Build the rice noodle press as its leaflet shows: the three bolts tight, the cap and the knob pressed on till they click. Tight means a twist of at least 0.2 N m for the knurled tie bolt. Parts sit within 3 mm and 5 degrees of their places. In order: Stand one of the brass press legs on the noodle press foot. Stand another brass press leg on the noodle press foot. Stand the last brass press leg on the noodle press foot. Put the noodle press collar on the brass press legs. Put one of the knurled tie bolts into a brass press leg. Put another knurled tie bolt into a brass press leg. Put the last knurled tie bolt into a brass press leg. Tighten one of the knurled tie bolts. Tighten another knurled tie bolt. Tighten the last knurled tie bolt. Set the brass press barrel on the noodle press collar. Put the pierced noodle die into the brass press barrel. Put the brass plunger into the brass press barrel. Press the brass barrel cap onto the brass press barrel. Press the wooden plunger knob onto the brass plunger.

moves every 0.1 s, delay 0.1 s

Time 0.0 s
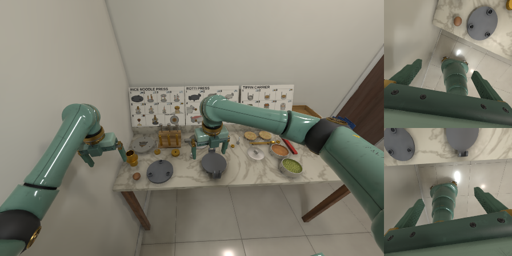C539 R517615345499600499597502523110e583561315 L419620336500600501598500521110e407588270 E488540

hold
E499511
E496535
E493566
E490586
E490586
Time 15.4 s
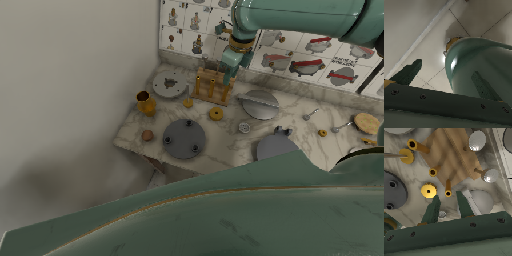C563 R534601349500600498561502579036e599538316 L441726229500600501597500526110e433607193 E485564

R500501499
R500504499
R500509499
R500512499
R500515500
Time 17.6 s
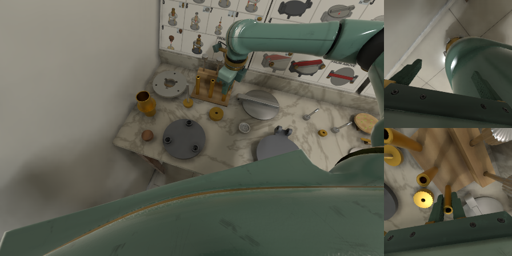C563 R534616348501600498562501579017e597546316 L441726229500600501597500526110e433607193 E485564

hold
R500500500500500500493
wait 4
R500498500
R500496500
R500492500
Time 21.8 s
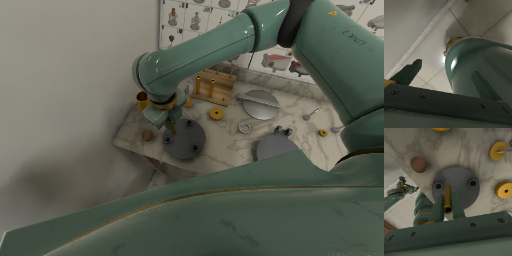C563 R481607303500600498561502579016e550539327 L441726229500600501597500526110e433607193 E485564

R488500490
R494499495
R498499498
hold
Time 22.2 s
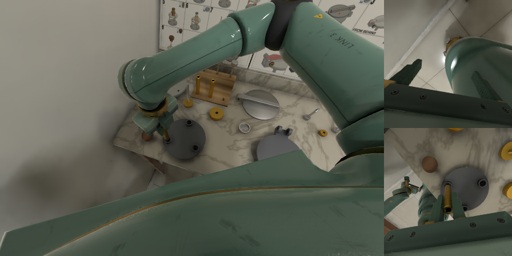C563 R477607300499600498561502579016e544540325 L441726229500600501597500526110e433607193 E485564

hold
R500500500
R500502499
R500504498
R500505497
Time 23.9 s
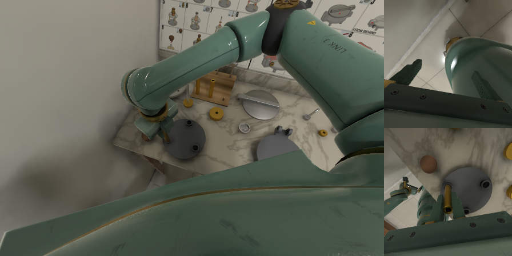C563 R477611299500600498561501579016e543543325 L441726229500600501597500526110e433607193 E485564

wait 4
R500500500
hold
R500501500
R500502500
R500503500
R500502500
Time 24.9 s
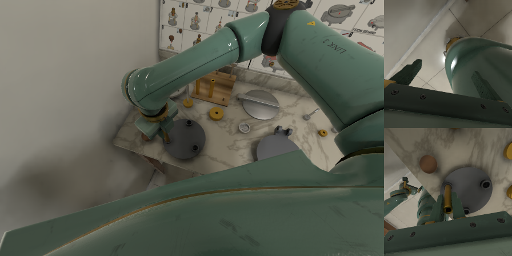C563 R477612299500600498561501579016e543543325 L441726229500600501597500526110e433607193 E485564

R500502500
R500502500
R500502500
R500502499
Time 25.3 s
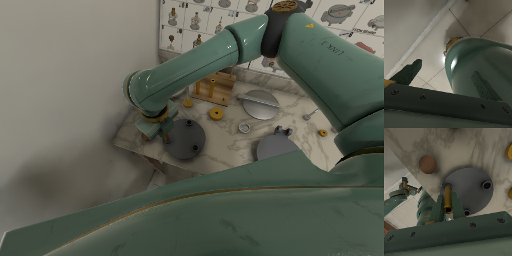C563 R477613299500600498561502579016e543544325 L441726229500600501597500526110e433607193 E485564

hold
R500501499
hold
R500501500
hold
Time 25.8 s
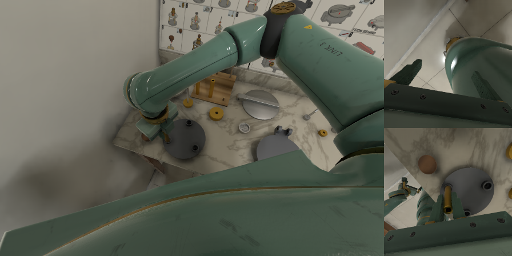C563 R477614299500600498561501579016e543545325 L441726229500600501597500526110e433607193 E485564

hold
R500499500
hold
hold
hold
R500500499500500500520
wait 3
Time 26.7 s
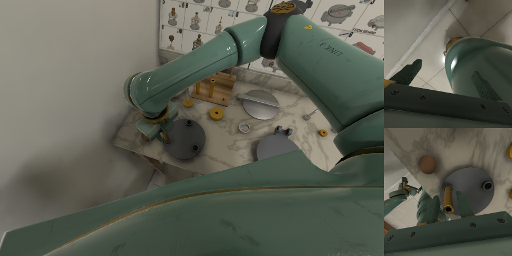C563 R477614299500600498561502579036e543545325 L441726229500600501597500526110e433607193 E485564

hold
hold
hold
hold
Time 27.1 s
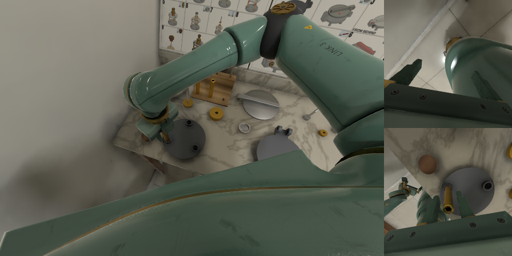C563 R477614299500600498561502579036e543545325 L441726229500600501597500526110e433607193 E485564

hold
R500495500
R500490500
R501481500
R501474501
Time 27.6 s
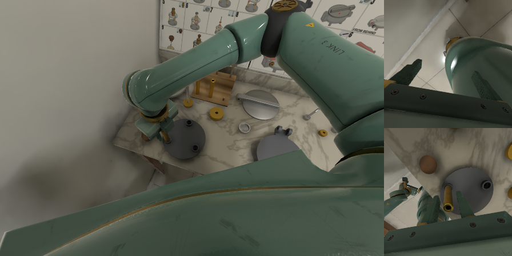C563 R477612299500600498561502579036e543543325 L441726229500600501597500526110e433607193 E485564

R505469505
R509469512
R518479521
R525492529
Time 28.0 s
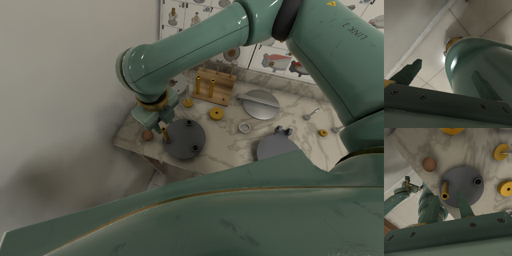C563 R479600302499600498561502579036e546534326 L441726229500600501597500526110e433607193 E485564

R528498533e536505502
R527499534
R526500533
R526500534
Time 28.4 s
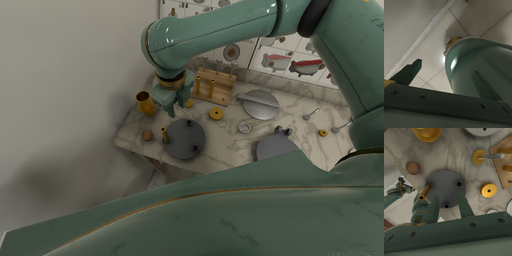C563 R489598314499600498561502579036e560534327 L441726229500600501597500526110e433607193 E485564

R527499533
R528499533
R528500533
R526501532
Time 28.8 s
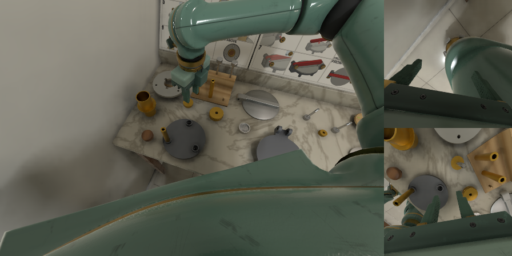C563 R502598330499600498561502579036e575536325 L441726229500600501597500526110e433607193 E485564

R525500533
R525500535
R526501535
R525505533
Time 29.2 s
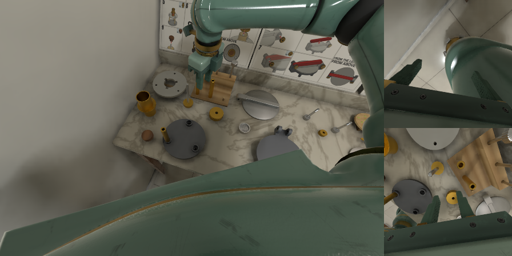C563 R511598343499600498561502579036e581537324 L441726229500600501597500526110e433607193 E485564

R518519522
R510532512
R504536503
R501530499
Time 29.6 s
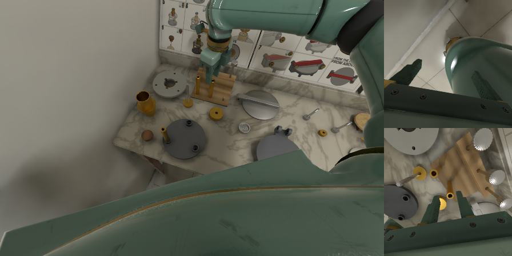C563 R519606353500600498561502579036e584542323 L441726229500600501597500526110e433607193 E485564

R501521498
R501514500
hold
R500502500
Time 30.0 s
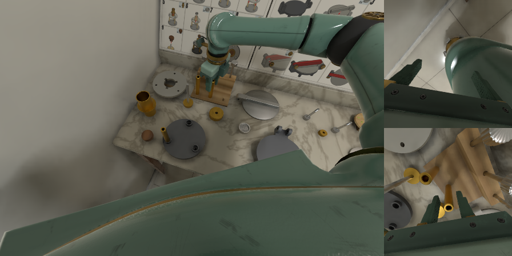C563 R519616353500600498561502579036e584547322 L441726229500600501597500526110e433607193 E485564

hold
hold
R500500499500500500492
hold
R500499500500500500492
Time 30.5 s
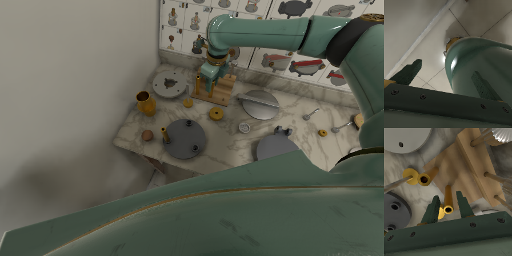C563 R519616353500600498561502579031e584547322 L441726229500600501597500526110e433607193 E485564

R500499500500500500492
R500499500500500500492
R500500500500500500492
R500500500500500500493
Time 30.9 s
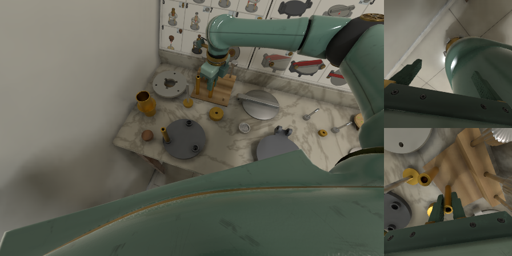C563 R519616353500600498561502579017e584547322 L441726229500600501597500526110e433607193 E485564

hold
R500500499500500500493
hold
hold
hold
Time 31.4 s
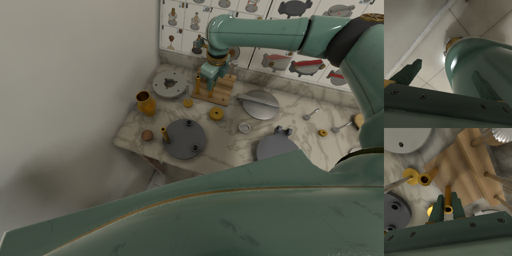C563 R519616353500600498561502579016e584547322 L441726229500600501597500526110e433607193 E485564

R500495500
R500490500
R500482501
R499477499
R496473492
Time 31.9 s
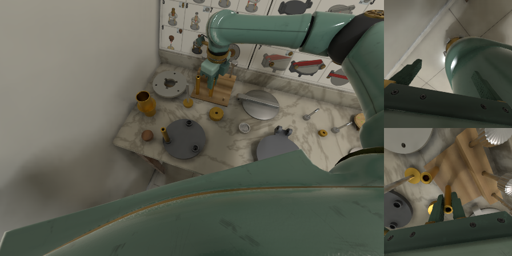C563 R519613353500600498561502579016e584545322 L441726229500600501597500526110e433607193 E485564

R494475483
R493484472
R491494465
R490499463
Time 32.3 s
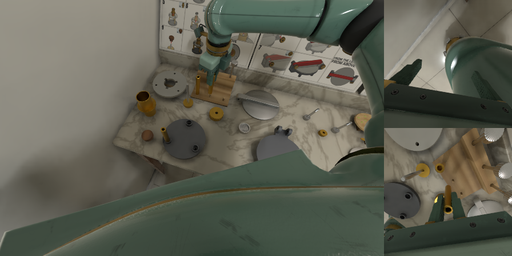C563 R517604347500600498561501579016e586540322 L441726229500600501597500526110e433607193 E485564

R489500462
R489499462
R489498462
R490498463
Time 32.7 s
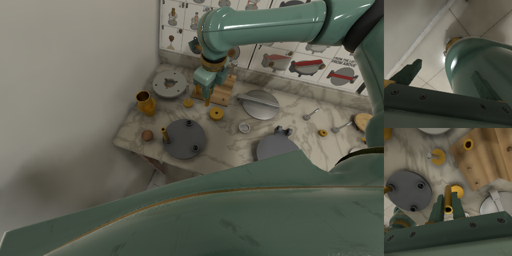C563 R513603331500600499561501579016e585539323 L441726229500600501597500526110e433607193 E485564

R489498463
R490498464e487501504
R490498463
R490498463
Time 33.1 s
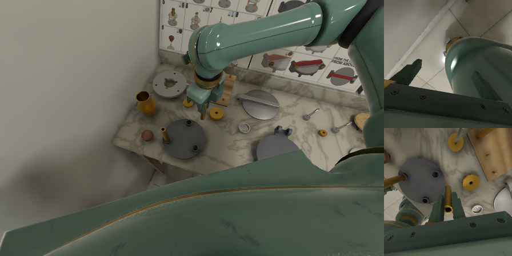C563 R509603316500600499561501579016e580538324 L441726229500600501597500526110e433607193 E485564

R490499463
R490500463
R491501465
R492506472
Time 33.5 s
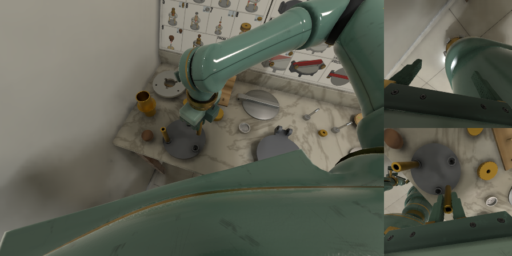C563 R504603299500600499561501579016e569537327 L441726229500600501597500526110e433607193 E485564

R494512481
R497514490
R499511496
R501506499
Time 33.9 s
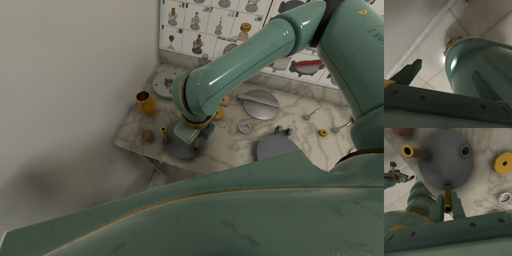C563 R502607292500600498561502579016e564541327 L441726229500600501597500526110e433607193 E485564

hold
hold
hold
R500501499
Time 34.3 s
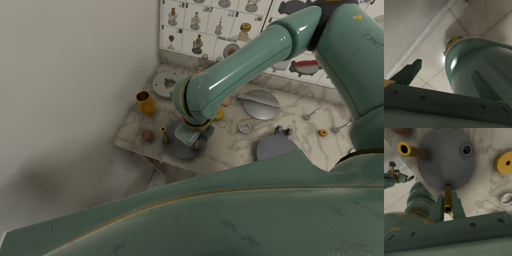C563 R502609292500600498561502579016e565541327 L441726229500600501597500526110e433607193 E485564

R500503499
R500504499
R500504500
R500504500
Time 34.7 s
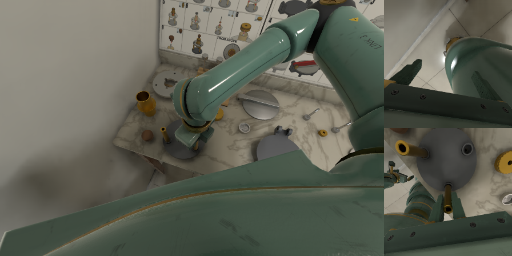C563 R502610291500600498561502579016e564542327 L441726229500600501597500526110e433607193 E485564

R500504500
R500503500
R500503500
R500503500
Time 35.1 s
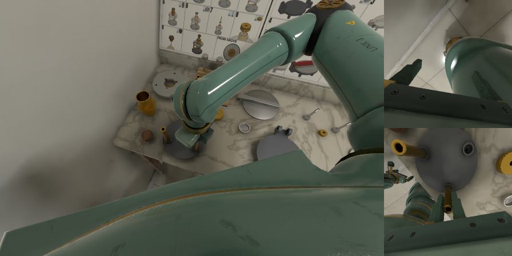C563 R502612292500600498561502579016e564544326 L441726229500600501597500526110e433607193 E485564

R501503499
R501503499
R500503499
R500502500e501506499
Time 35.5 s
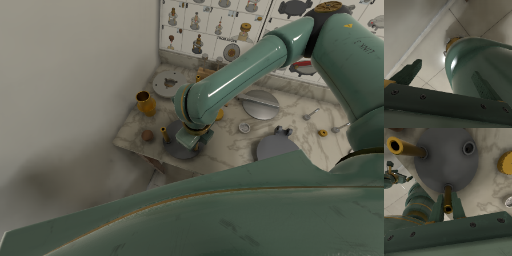C563 R502614291500600498561502579016e565545326 L441726229500600501597500526110e433607193 E485564

R500501500
R500502500
hold
R500499500
hold
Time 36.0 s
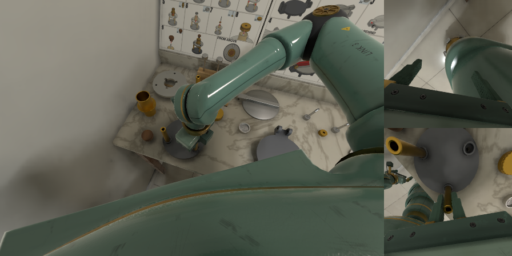C563 R502614292500600498561502579016e565546326 L441726229500600501597500526110e432607193 E485564

hold
hold
hold
hold
R500500499500500500520
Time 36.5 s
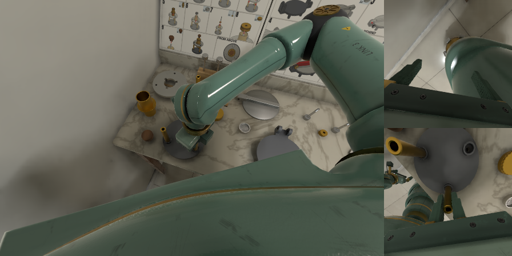C563 R502614291500600498561502579016e565546326 L441725229500600501597500526110e433607193 E485564

hold
hold
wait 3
R500494500
R500488500
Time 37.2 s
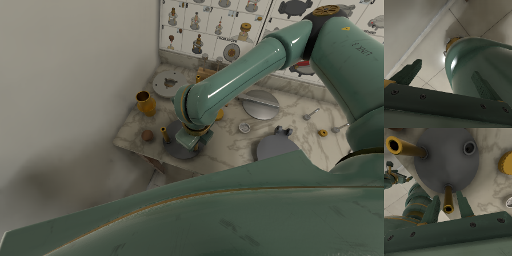C563 R502614291500600498561502579036e565546326 L441726229500600501597500526110e433607193 E485564

R500479500
R500471502
R500466509
R501466518
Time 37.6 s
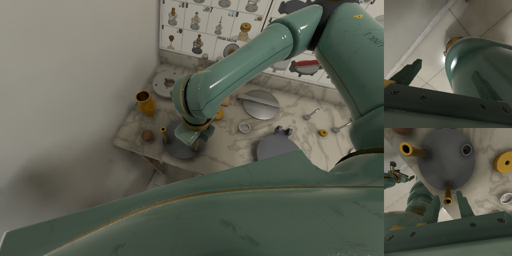C563 R502604292500600498561502579036e565536327 L441726229500600501597500526110e433607193 E485564

R501478531
R501491542e519501497
R502499548
R503501548
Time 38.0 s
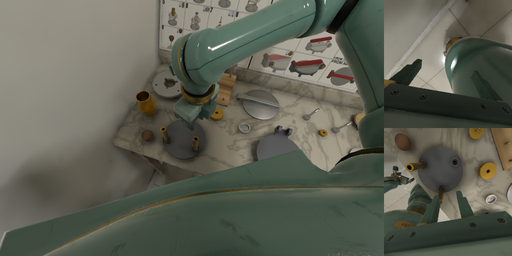C563 R503596304500600498561502579036e571533326 L441726229500600501597500526110e433607193 E485564

R503501548
R503500547
R502500546
R501500547
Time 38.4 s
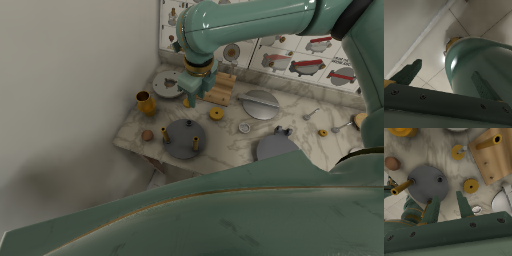C563 R504596323500600497561502579036e576535325 L441726229500600501597500526110e433607193 E485564

R502500548
R503500549
R503501548
R503505545
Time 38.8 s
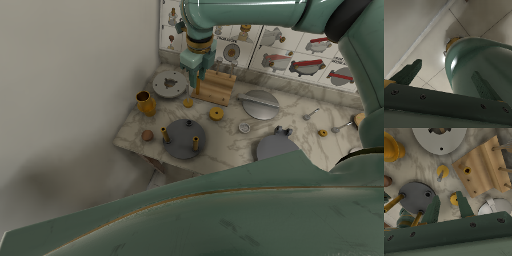C563 R504596344500600497561502579036e575536326 L441726229500600501597500526110e433607193 E485564

R502520533
R500535518
R499540506
R499536501
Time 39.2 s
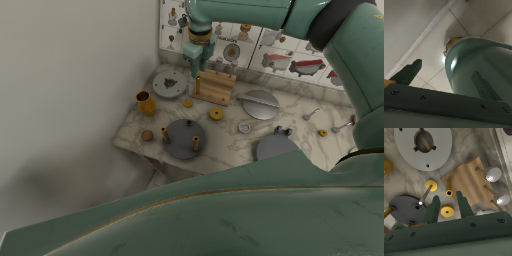C563 R505604357500600497561503579036e570542326 L441726229500600501597500526110e433607193 E485564

R500526499
R500517499
R500508500
hold
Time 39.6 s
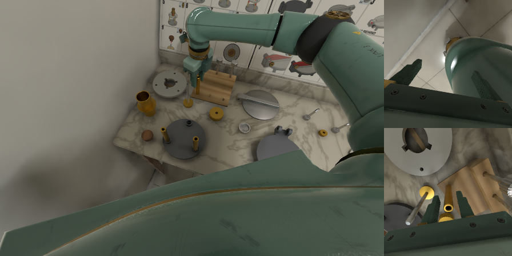C563 R505616358500600498561502579036e569549325 L441726229500600501597500526110e433607193 E485564

hold
hold
R500499500500500500492
hold
R500500500500500500492
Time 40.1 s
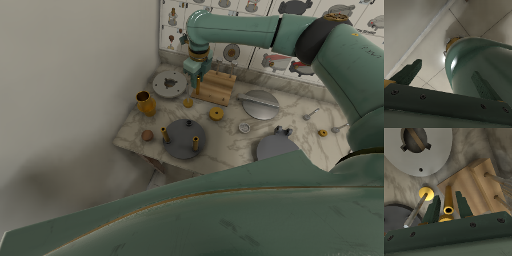C563 R505616358500600498561502579028e569549325 L441726229500600501597500526110e433607193 E485564

R500500499
R500500499500500500492
hold
R500499500500500500493
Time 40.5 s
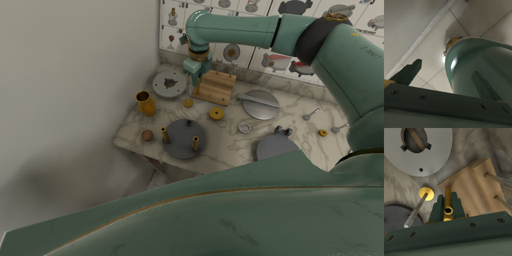C563 R505616358500600498561502579017e569549325 L441726229500600501597500526110e433607193 E485564

hold
R500499500500500500493
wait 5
R500498499
hold
hold
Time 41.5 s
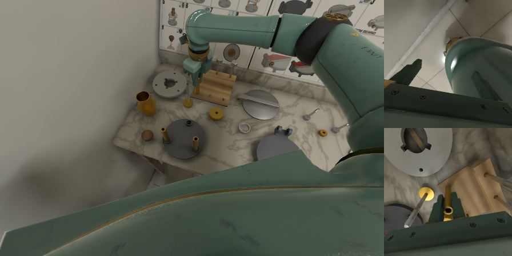C563 R505616358500600498561502579016e569549325 L441726229500600501597500526110e433607193 E485564

hold
R500496500
R500492500
R500485500
R501479499
